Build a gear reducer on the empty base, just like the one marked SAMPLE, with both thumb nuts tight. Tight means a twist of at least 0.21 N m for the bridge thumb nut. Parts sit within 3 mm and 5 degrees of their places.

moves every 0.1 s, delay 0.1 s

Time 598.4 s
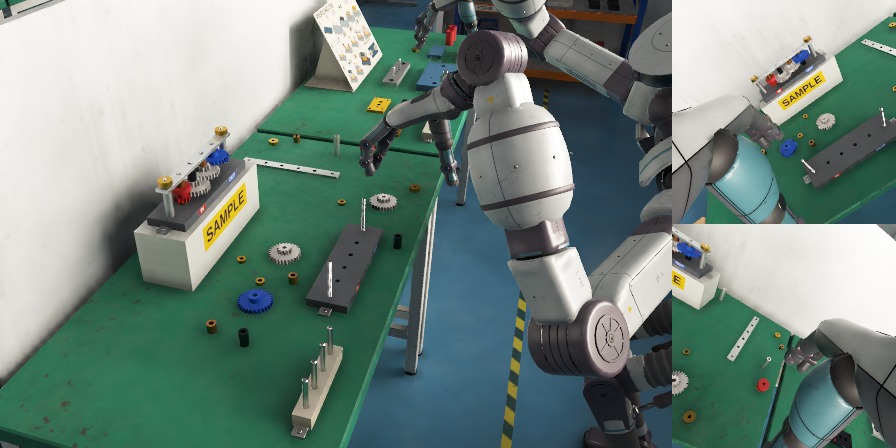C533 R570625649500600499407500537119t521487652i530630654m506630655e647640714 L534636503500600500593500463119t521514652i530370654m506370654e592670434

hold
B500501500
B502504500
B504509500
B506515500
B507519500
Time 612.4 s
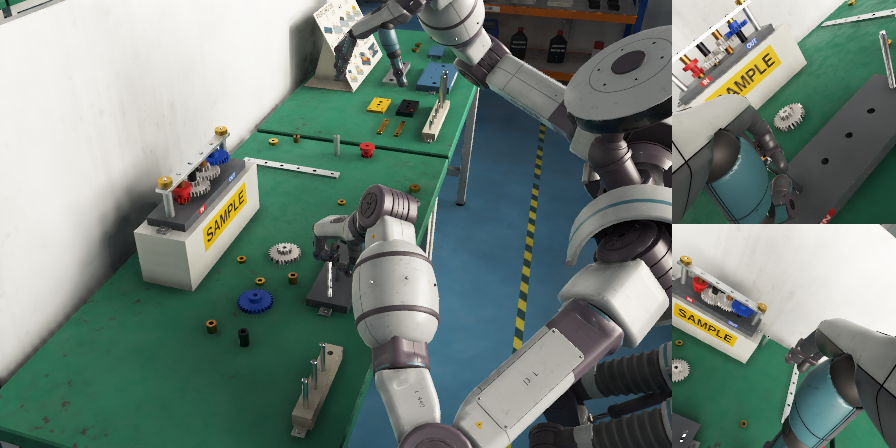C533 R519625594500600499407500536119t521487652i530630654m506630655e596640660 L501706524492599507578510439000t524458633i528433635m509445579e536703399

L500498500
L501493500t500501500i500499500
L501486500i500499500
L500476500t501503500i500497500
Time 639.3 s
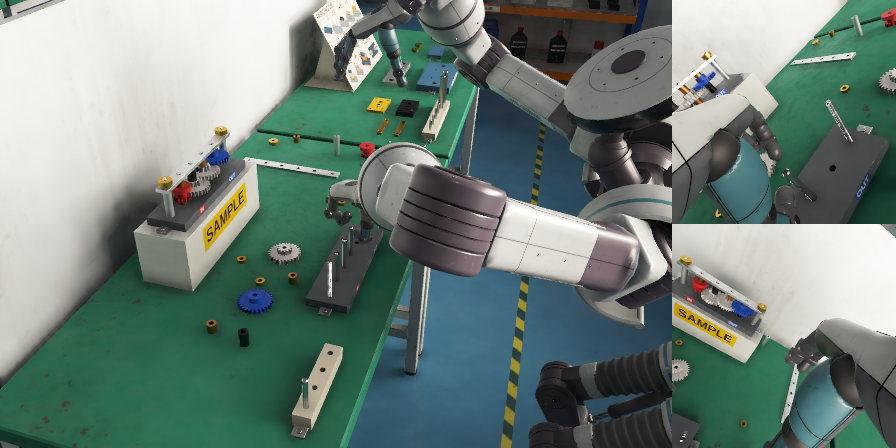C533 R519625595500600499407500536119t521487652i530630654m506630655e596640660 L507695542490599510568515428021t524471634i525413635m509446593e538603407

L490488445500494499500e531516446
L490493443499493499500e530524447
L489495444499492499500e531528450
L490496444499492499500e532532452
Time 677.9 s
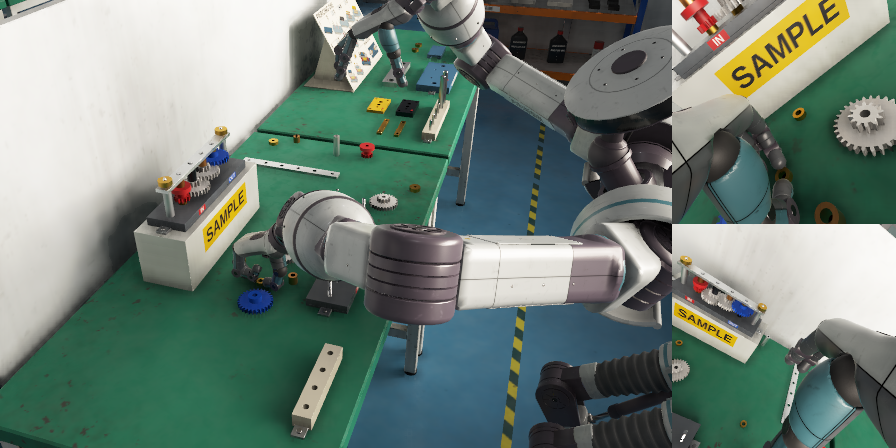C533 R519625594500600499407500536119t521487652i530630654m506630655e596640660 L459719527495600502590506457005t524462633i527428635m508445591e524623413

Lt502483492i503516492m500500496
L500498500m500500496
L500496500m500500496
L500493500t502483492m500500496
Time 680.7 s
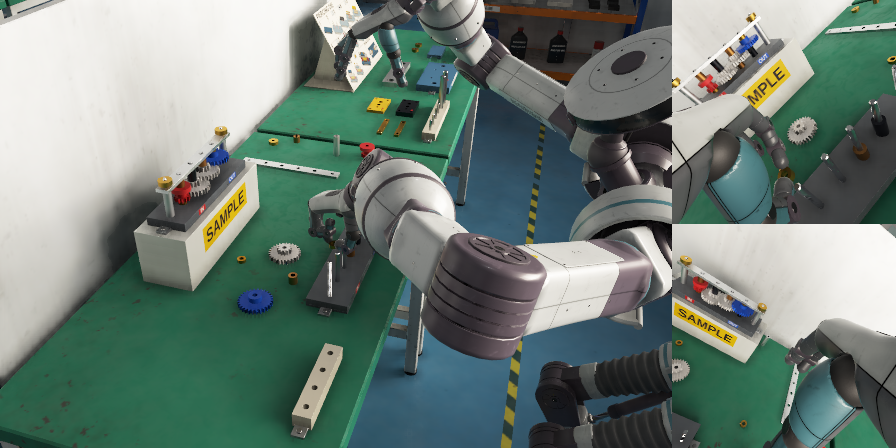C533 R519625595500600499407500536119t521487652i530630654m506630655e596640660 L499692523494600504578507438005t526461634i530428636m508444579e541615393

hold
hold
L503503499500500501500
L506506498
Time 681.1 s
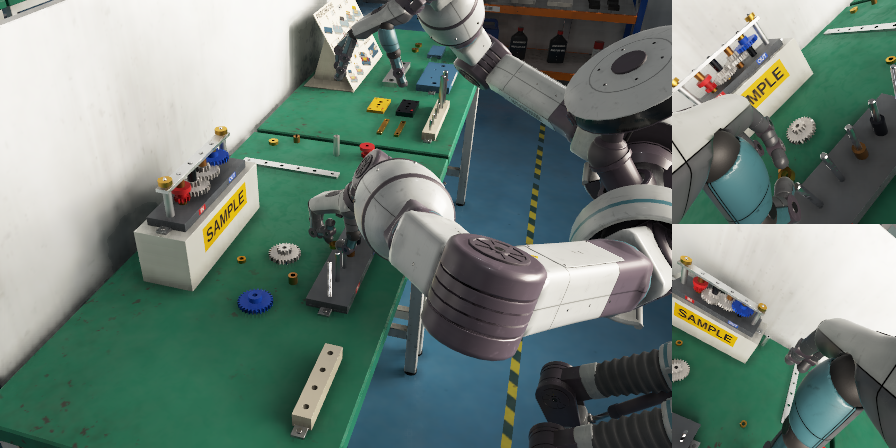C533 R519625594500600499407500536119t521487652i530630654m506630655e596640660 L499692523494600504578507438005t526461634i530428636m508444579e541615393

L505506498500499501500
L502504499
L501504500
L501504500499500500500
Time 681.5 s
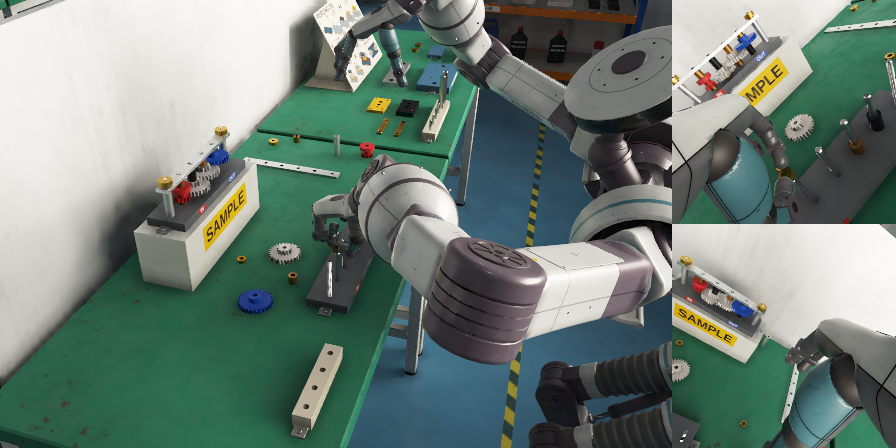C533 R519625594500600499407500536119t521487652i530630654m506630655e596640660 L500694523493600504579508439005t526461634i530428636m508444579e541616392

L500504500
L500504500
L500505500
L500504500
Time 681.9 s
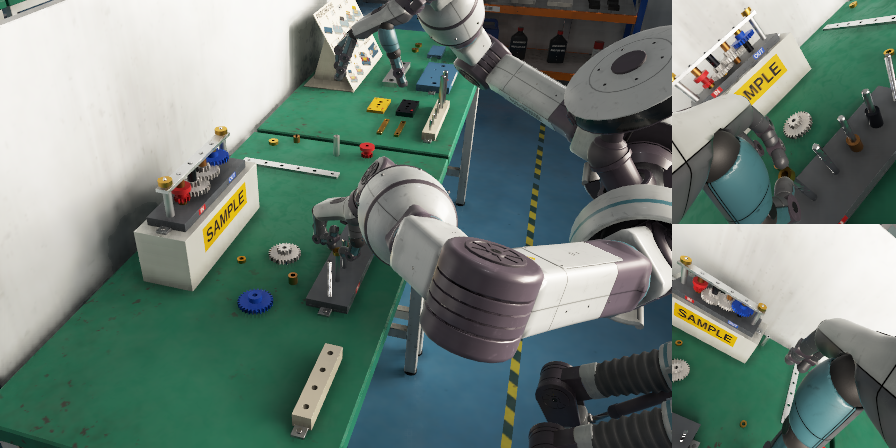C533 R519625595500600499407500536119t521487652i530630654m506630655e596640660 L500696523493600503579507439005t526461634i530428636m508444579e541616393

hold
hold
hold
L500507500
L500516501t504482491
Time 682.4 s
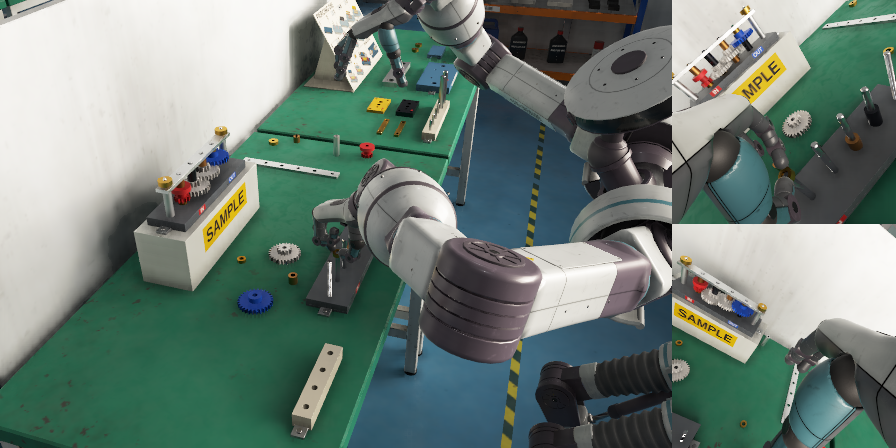C533 R519625594500600499407500536119t521487652i530630654m506630655e596640660 L500697523493600503579507439005t526461634i530428636m508444579e540617393

L500526501
L500529501
L500527501501501501500
L500521501
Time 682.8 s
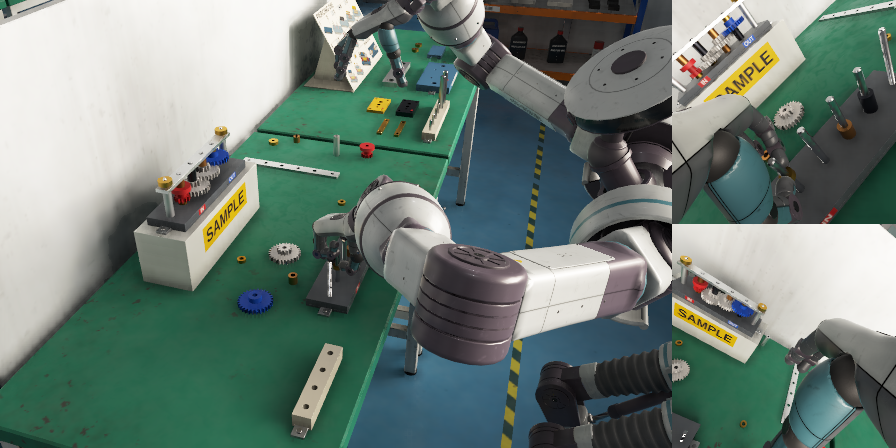C533 R519625594500600499407500536119t521487652i530630654m506630655e596640660 L500708523493600503578508438005t527461634i530428636m508444579e537621394

L500514501
L500510501
L500507501
L500505501
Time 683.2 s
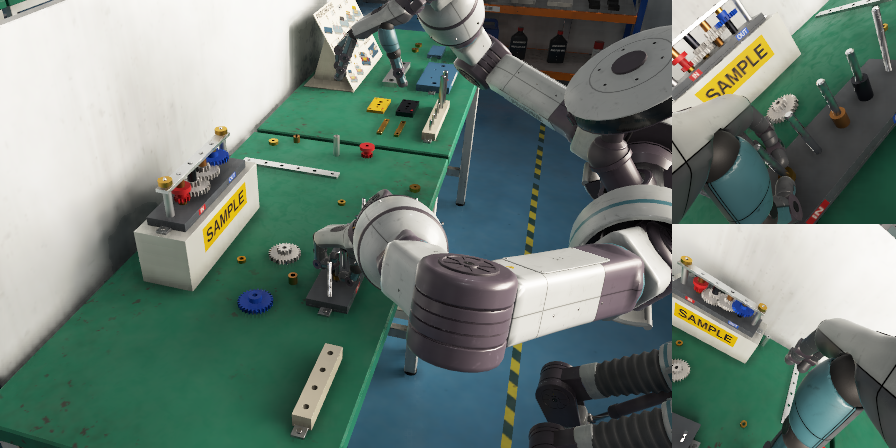C533 R519625594500600500407500536119t521487652i530630654m506630655e596640660 L500712523492600504578508438005t527461634i530428636m508444579e536623395

L500503501
hold
L500501502
hold
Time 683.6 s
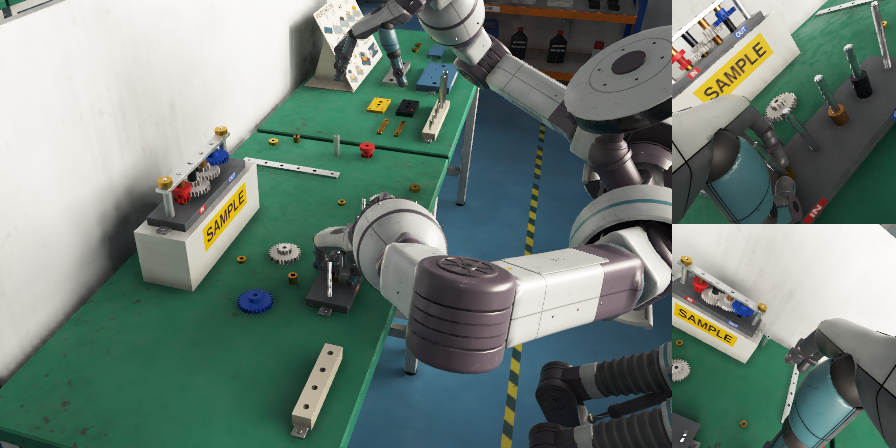C533 R519625594500600500407500536119t521487652i530630654m506630655e596640660 L500713523492600504578508438005t527461634i530428636m508444579e536623395

hold
Rm500499500
Ri497500500m500482500
Ri494500500m500450485
Ri493500499m502433457
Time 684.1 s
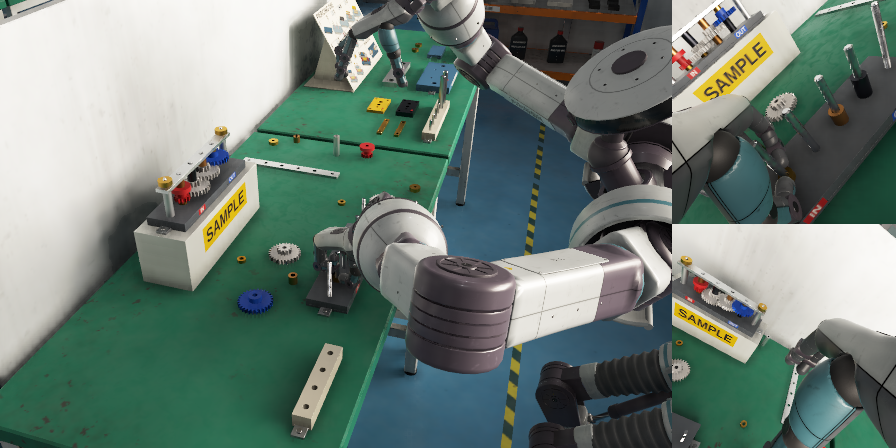C533 R519625594500600500407500536112t521486652i527629654m506608653e596640660 L500713523492600504578508438005t527461634i530428636m508444579e536623395

Ri494500499m503446442
Rm503474455
Ri499500500
Rm500499494
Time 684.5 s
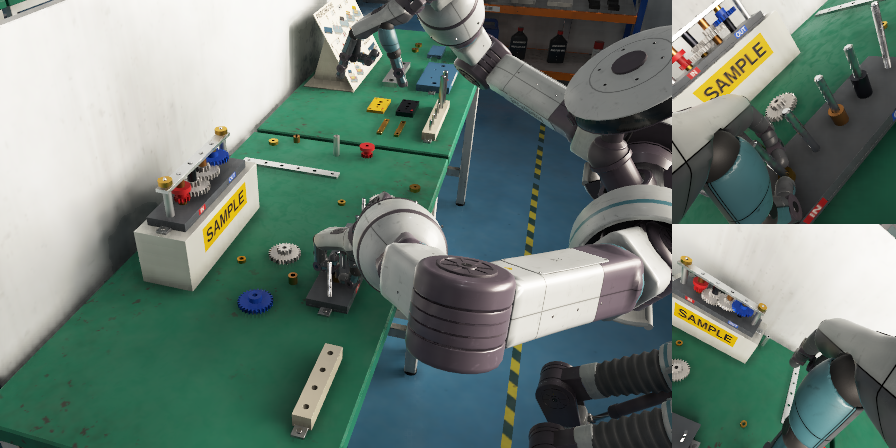C533 R519625594500600500407500536085t521486652i521629653m509555596e596640660 L500713523492600504578508438005t527461634i530428636m508444579e536623395

Rm500500498
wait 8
R498509503t500501500i500494501e507500505 L500501502t503484493
R496519505t500504501i500490502e515497510 Lt501493497i500507496
R494529509500501500500t500507501i500488501e525495515 Lt500501500i500499500
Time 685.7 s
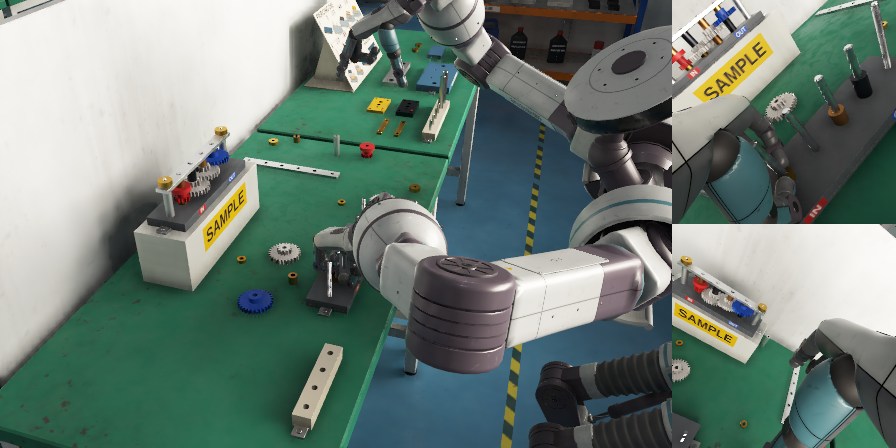C533 R519627595500600500407500536083t522487652i522625654m509555593e599640662 L500713523492600504578509438005t527461634i530428636m508444579e536624395

R493534510500501501500t500509501i500488501e528494516
R492541511t500510500i500489500e526500516 L500499501e499502502
R491544511500501501500t500511500i500489500e519512512 L500497500t500501500i500498500
R490546511500501501500t500511500i500489495e512521510 L500493499t500502500i500497500
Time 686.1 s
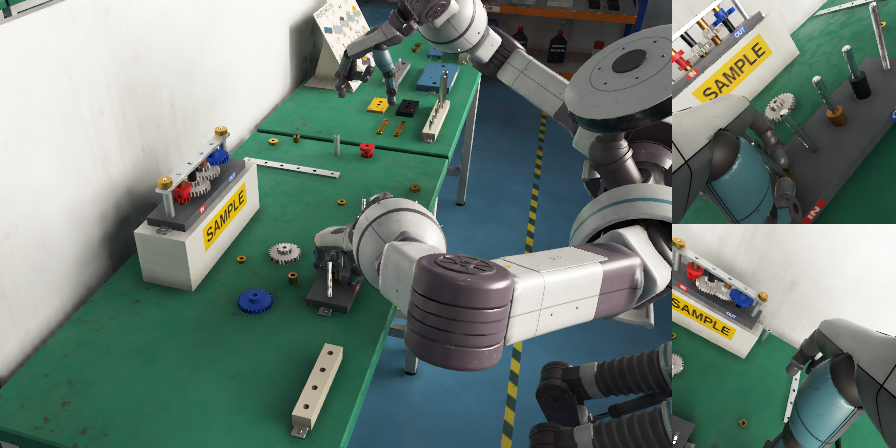C533 R516641599499600500407499538064t522498653i522610655m509554593e608640668 L501713523492600504578508438007t527463634i530428636m508444579e536624395

R490545511500501502500t500511500i501489489e511523509 L499485500t500505500i499493500m500501503
R491545511t500510499i502490485 L500472501500499500500t499508502i498490500m500502508
R492544511500501502500t500510492i502491485 L499460501499498500500t498505500i497492499m500502509
R492545511500502501500t502512484i502492491 L493450504499497500500t498501499m500501509
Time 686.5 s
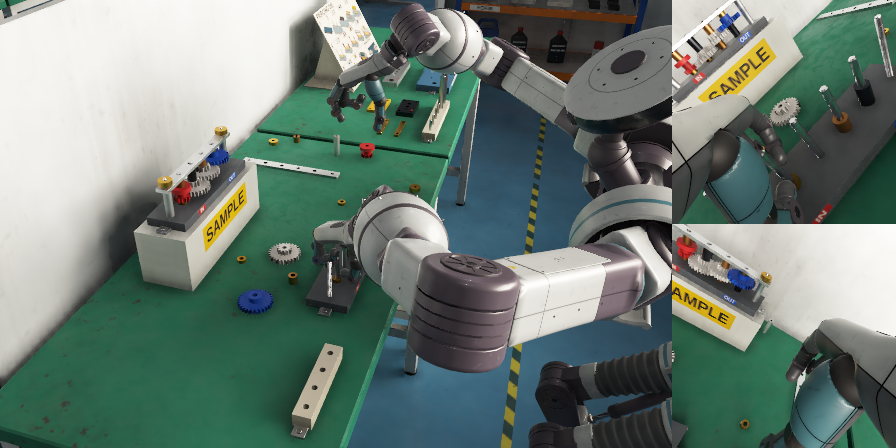C533 R512657603498600501408498539045t522510653i523596644m509554593e611647670 L500708523492600504578509438014t526467634i529421636m508445582e537621394

R491545511500502501500t502510482i501497496 L484449507500496499500t499498499m500500506e506477508
R491545510501501501500t501508487i500497499e509521505 L473453513500493499500i499499500m500499504e499478516
R491546509501501502500 L464460516500491499500m500499503e494476525
R492546509t500503498e507528503 L458466520500490499500i499500500e490475533
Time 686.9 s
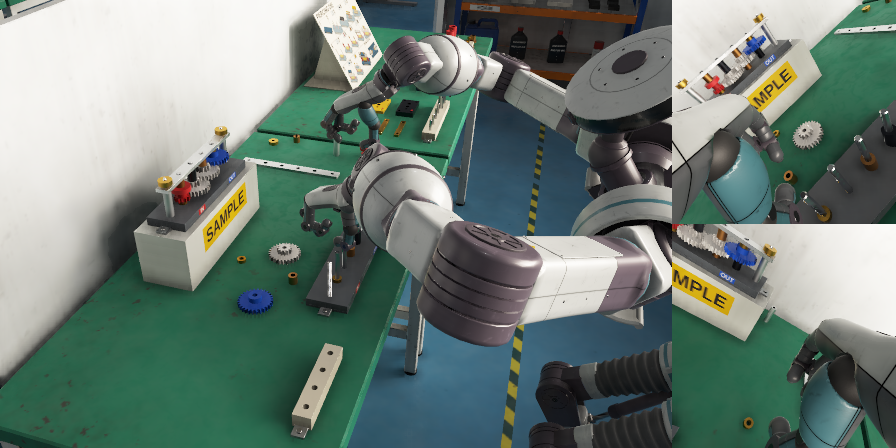C533 R508675607497600501409497541028t524524635i525590635m509554593e614656672 L495688526493600504582508443017t525468634i526416635m508446591e540612397

R493546509500501501500e506529502 L454471522500489499500m500500501e488478536
R494547508500501501500t500502500e507526502 L452476522500488500500e486482540
R494546506i500499500e507521502 L451479522500488500500e486485540
R496541504500501501500t500503499i500497499m500500498e506518501 L456483520500490500500
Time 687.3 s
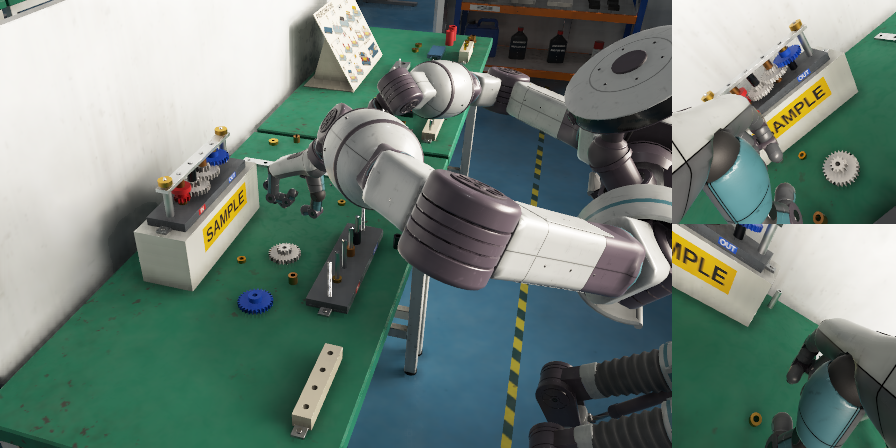C533 R505694610496600502409495542024t524527633i525588635m509554593e617667673 L477676534494600502590506456017t525468634i525416635m508445593e535603411

R498534503t500501500i500501500m500499500 L462487517500492500500
R499526501i500501500m500500501 L471490512500494501500
R500519500m500500501 L479492509500496501500
R500513500 L486495506
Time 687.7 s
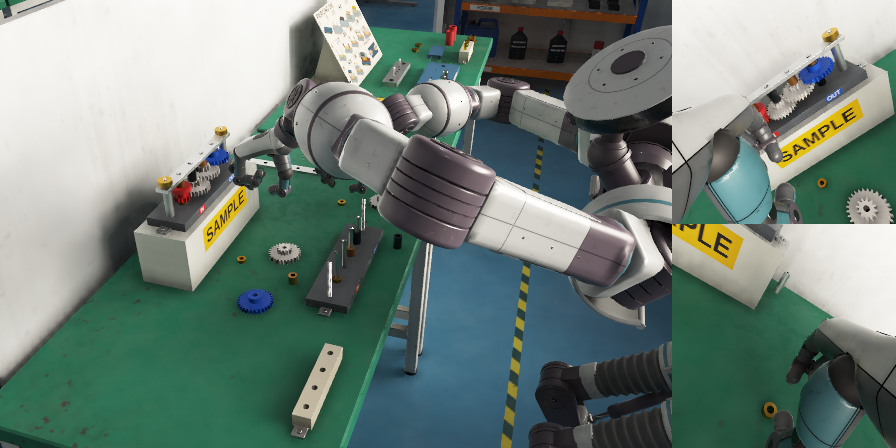C533 R504709612495600502410495543022t524529633i525588635m509554593e619674674 L460670542495600501595505468017t525468634i525416635m508445593e530599426

R500508500 L491498503501499501500
R500504500 L496500501
hold
L500499500
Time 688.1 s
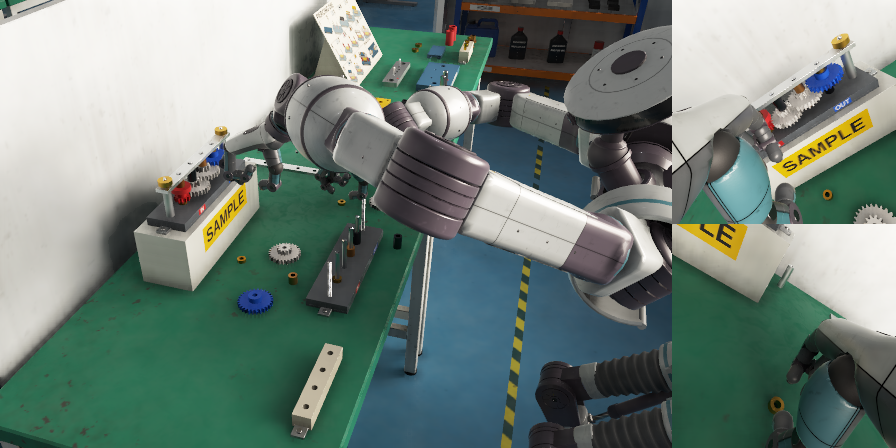C533 R504712612495600502410495543022t524528633i525588635m509554593e619675674 L457669543495600502595506469017t525468634i525416635m508445593e530599427

hold
hold
R499505500501500501500t500503500i500497500
R499510501t500505500i500496500
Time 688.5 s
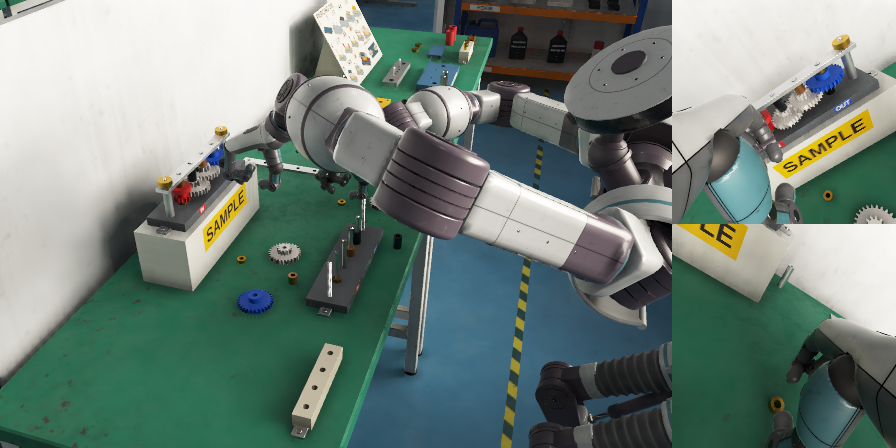C533 R504712612495600502410494543022t524528633i525588635m509554593e619675674 L457668543494600502595506469017t525468634i525416635m508445593e530599427

R500513501i500496500
R500512501i500496500
R500509500i500496500
R499506500t500501500i500496500
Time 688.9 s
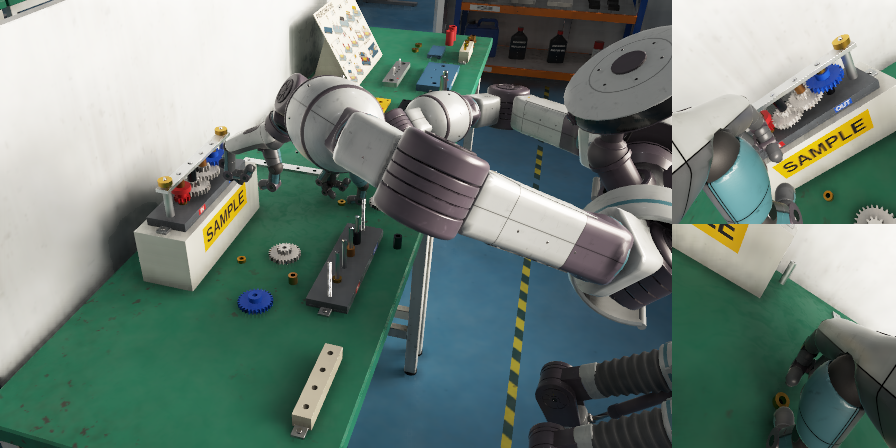C533 R504716612494600503410493543015t524533633i526584635m509554593e620677674 L457669543494600502595506469017t525468634i525416635m508445593e530599427

Rt500502500i500496500
Rt500503500i500496500
Rt500503500i500496500
Rt500503500i500496500
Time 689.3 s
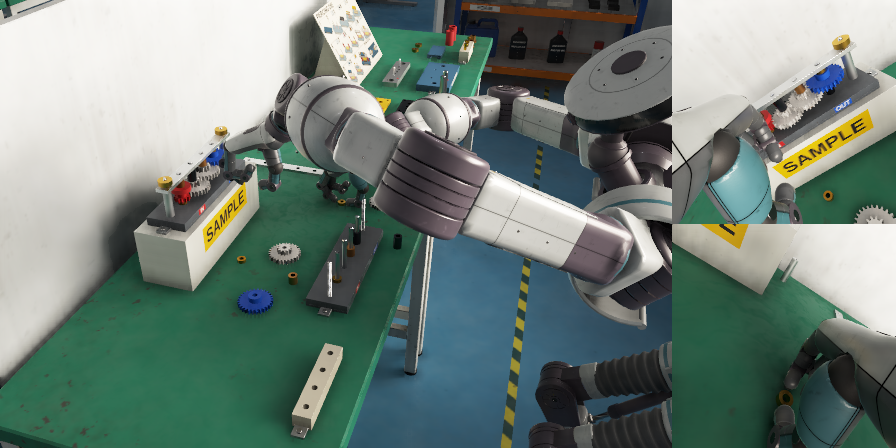C533 R504718612494600503410493543011t524535633i526579635m509554593e620678673 L457669543494600502595506469017t525468634i525416635m508445593e530599427

Rt500503500i500496500
Rt500503500i500496500
Rt501500500i500500501
Rt501504498i501495498m500500498
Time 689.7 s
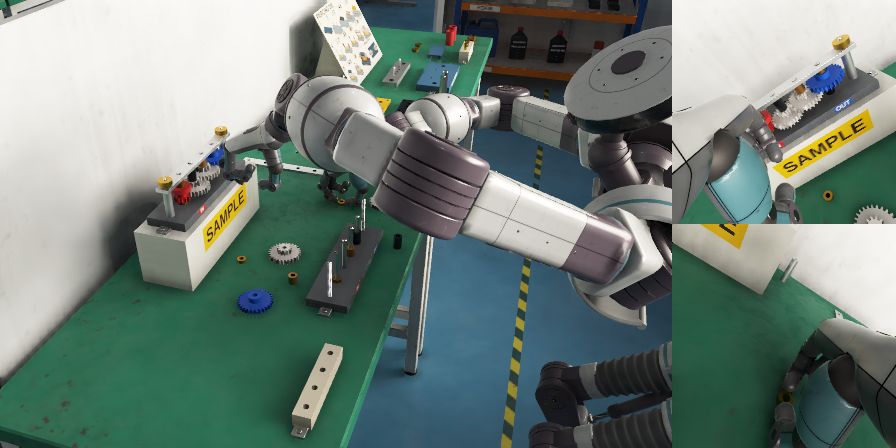C533 R504718612494600503410493543006t524538633i527575635m509554593e620678673 L457669543494600502595506469017t525468634i525416635m508445593e530599427

Rt501511495i502489494m500499496
Rt501516492i503485491
R500498500m500500496
R500495500t502517493i503484492m500500496
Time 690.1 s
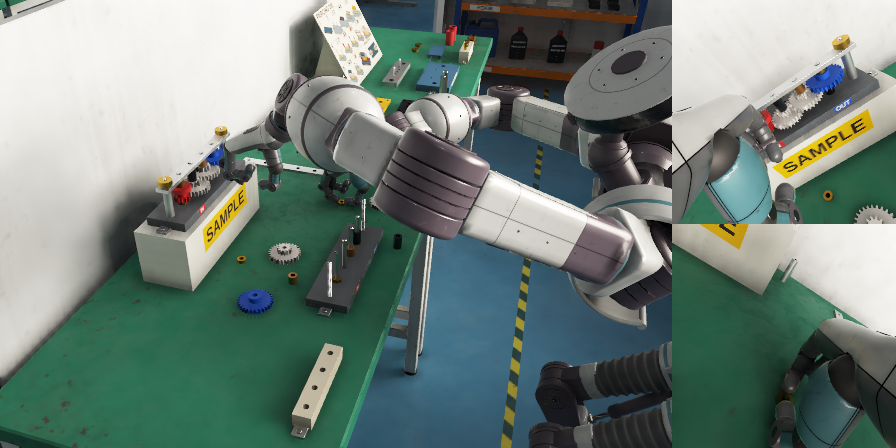C533 R504718612494600503410493543004t524539633i527573635m509554590e620678673 L457669543494600502595506469017t525468634i525416635m508445593e530599427

R500492500m500500496e500494501
R500491500m500500496e499492501
R500490500m500500496
R500490500
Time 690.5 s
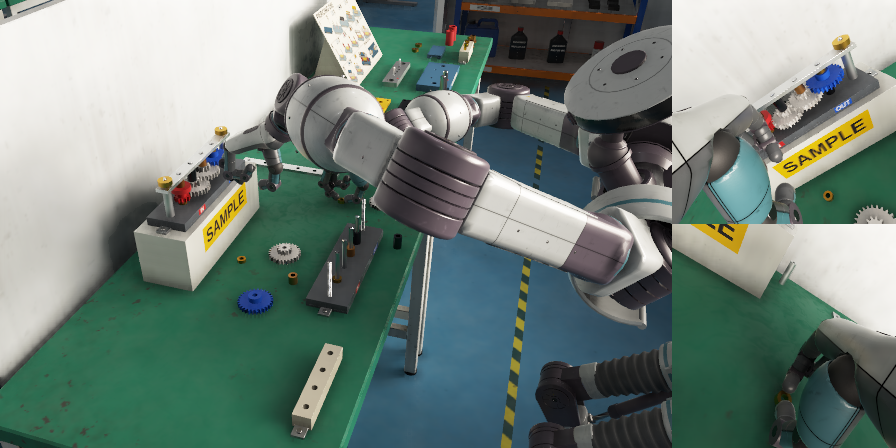C533 R504715612494600503410493543003t524540633i527573636m509554584e620676674 L457669543494600502595506469017t525468634i525416635m508445593e530599427

R500491500m500500496
R500494500
R500497500
Rm500502498
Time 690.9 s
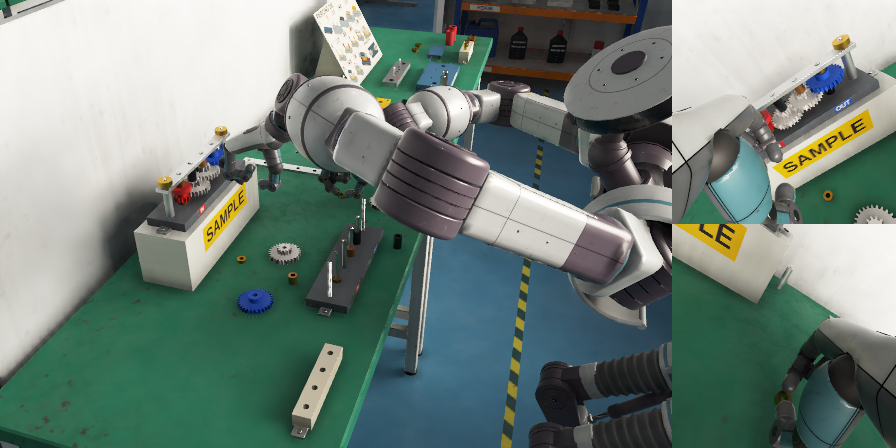C533 R504712612494600503410493543003t524540633i527573636m509554580e619675674 L457669543494600502595506469017t525468634i525416635m508445593e530599427

R500500500
hold
hold
R500488498
R500477495500498500500
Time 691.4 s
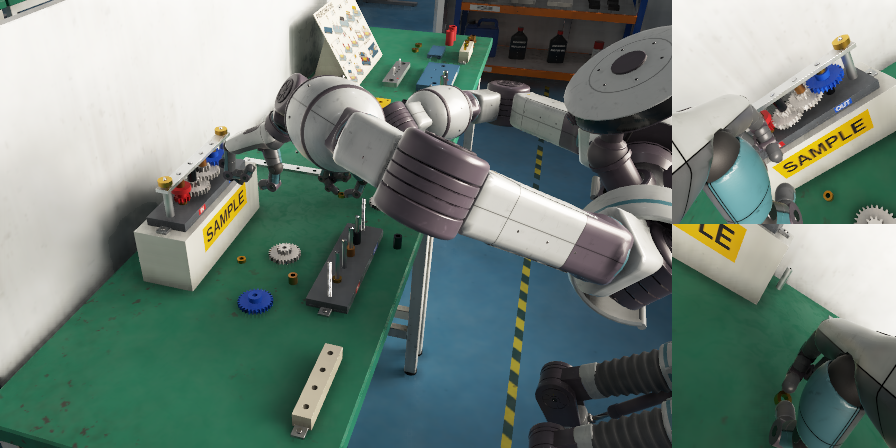C533 R504711612494600503410493543004t524540633i527573636m509556578e619674674 L457669543494600502595506469017t525468634i525416635m508445593e530599427

R500466486500495500500
R500464476500492499500e486483496
R499465463500489499500e479482492
R498470454500486500500e475485489
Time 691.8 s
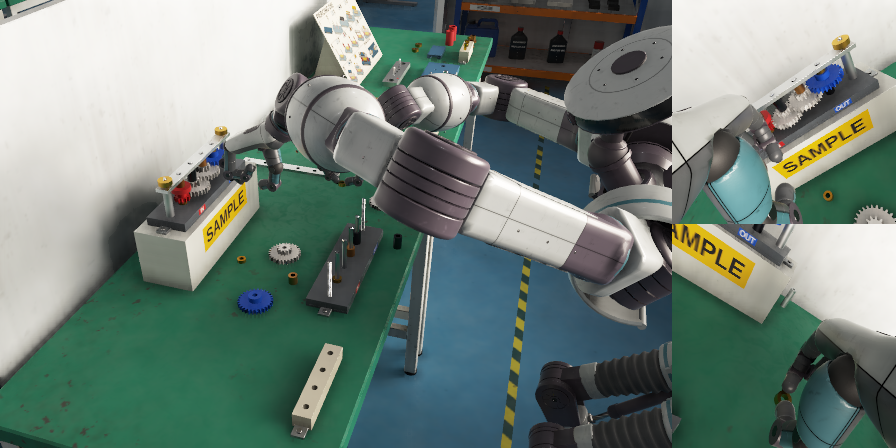C533 R504697603494600502406494534004t524540633i527573636m509556578e614668672 L457668543494600502595506469017t525468634i525416635m508445593e530599427

R498477447500483500500e473491487
R498482445500481500500e473493486
R498486445500480499500e472495484
R498489445500480499500e472496483
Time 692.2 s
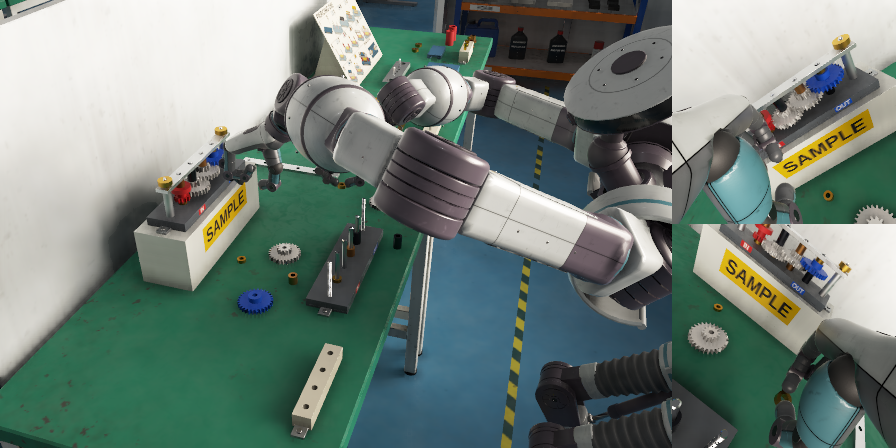C533 R503689584494600502401494512004t524540633i527573636m509556578e605666668 L457668543494600502595506469017t525468634i525416635m508445593e530599427

R498492443500480500500e470498480
R498493443499481500500e471498480
R498495442499481500500e470499478
R498497444499483500500e470500476
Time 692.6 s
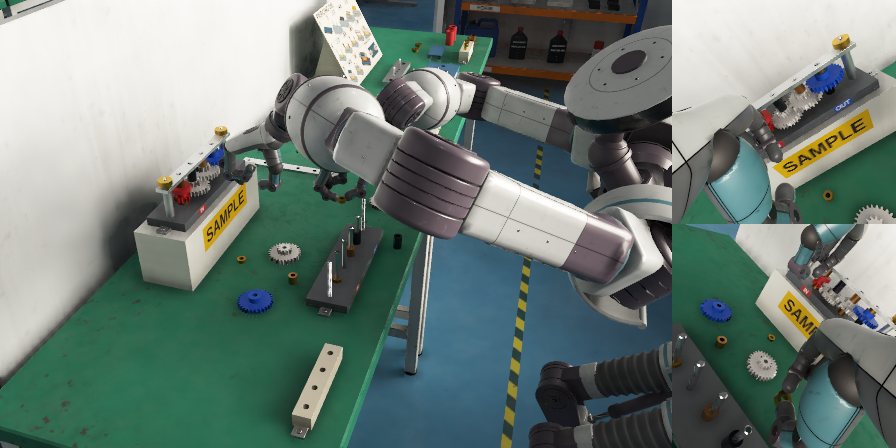C533 R502686561494600501401494485004t524540633i527573636m509556578e593664660 L457669543494600502595506469017t525468634i525416635m508445593e530599427

R499500449499485500500e473502477
R499503457499489500500
R499507469500492500500
R499509479500495500500
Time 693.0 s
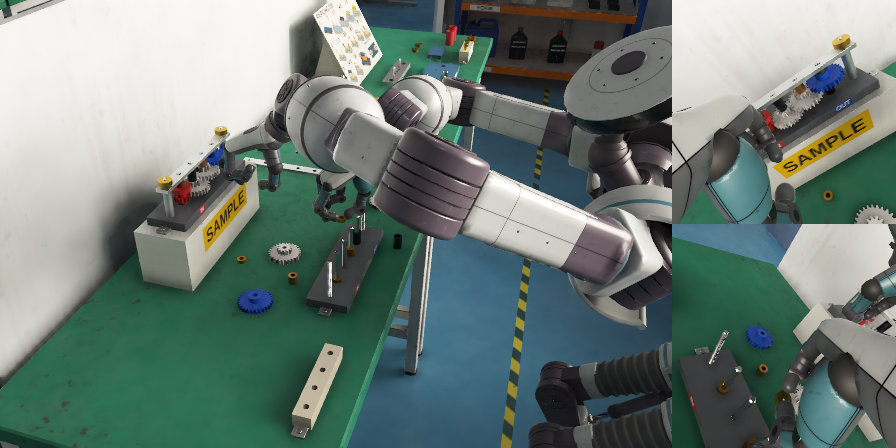C533 R501687540494600500406495465004t524540633i527573636m509556578e580665649 L457669543494600502595506469017t525468634i525416635m508445593e530599427

R499509488499497500500
R500507494499498500500
R500504498
hold
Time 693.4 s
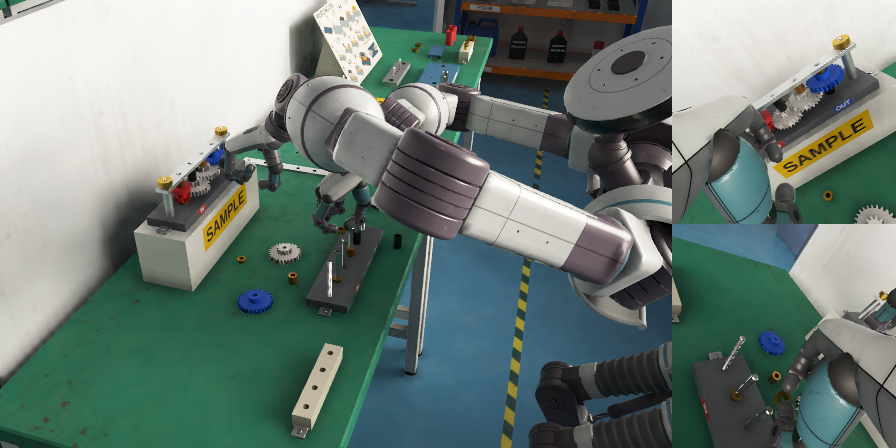C533 R501689537495600499407495462004t524540633i527573636m509556578e579667647 L457669543494600502595506469017t525468634i525416635m508445593e530599427

hold
hold
R503504500
R506508500499500499500
R505509500
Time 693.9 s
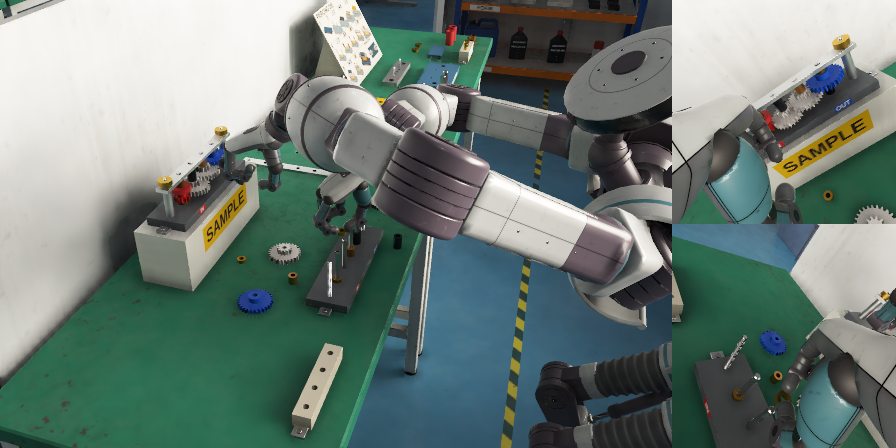C533 R502690537495600499408495462004t524540633i527573636m509556578e579667647 L457669543494600502595506469017t525468634i525416635m508445593e530599427

R502507500
R501505500i503484490
R501505500
R500504500
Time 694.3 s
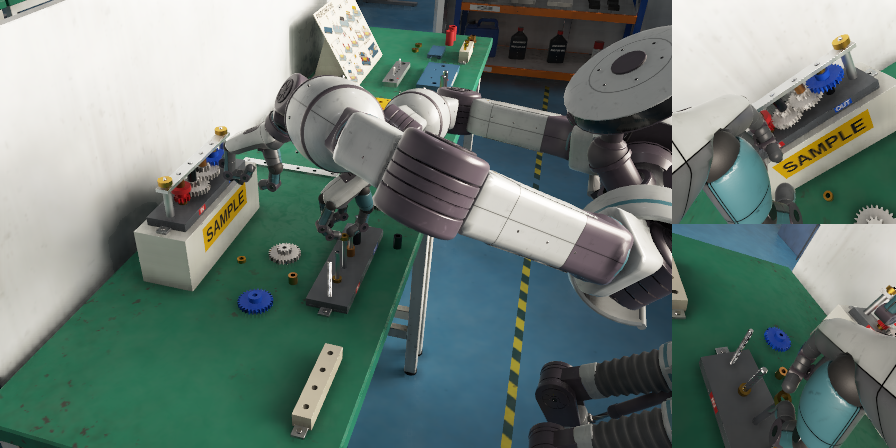C533 R503693537495600498407495462004t524540633i527573636m509556578e580669648 L457669543494600502595506469017t525468634i525416635m508445593e530599427

R500505500
R500504500
R500504500
R500502500
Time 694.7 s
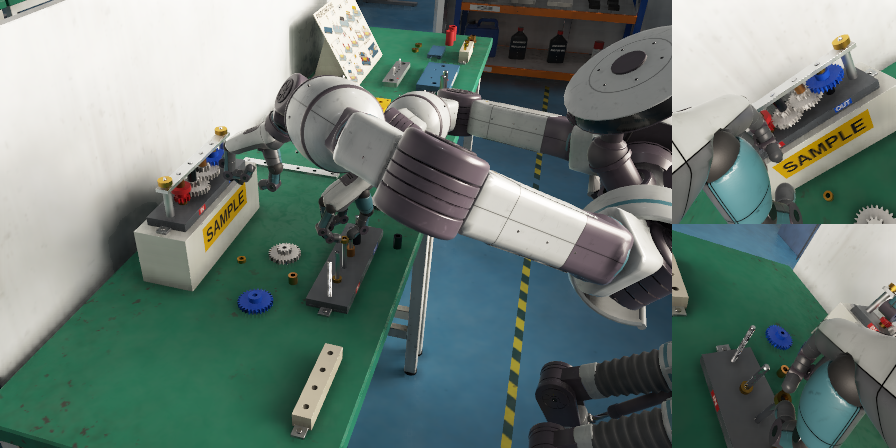C533 R503695537495600498407495462004t524540633i527573636m509556578e580670648 L457669543494600502595506469017t525468634i525416635m508445593e530599427

hold
hold
R500508500e502500502
R500516500e502505501
R500525500
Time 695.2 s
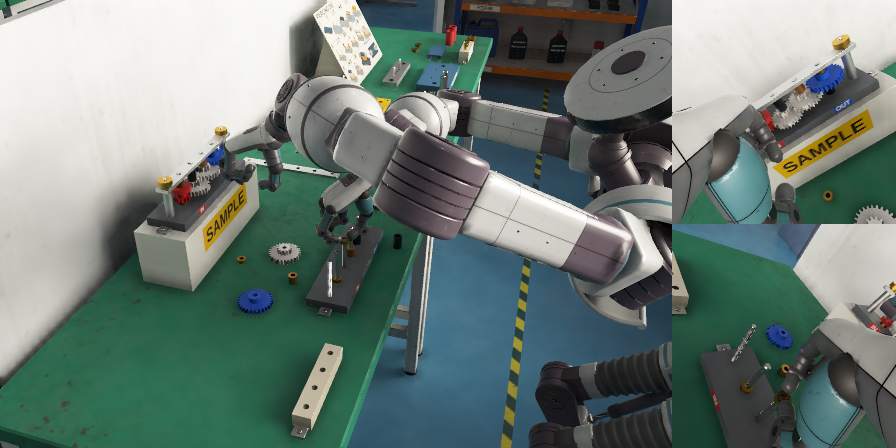C533 R503696537495600498407495462004t524540633i527573636m509556578e580671648 L457668543494600502595506469017t525468634i525416635m508445593e530599427

R500529500
R499527501
R500521500
R500514500
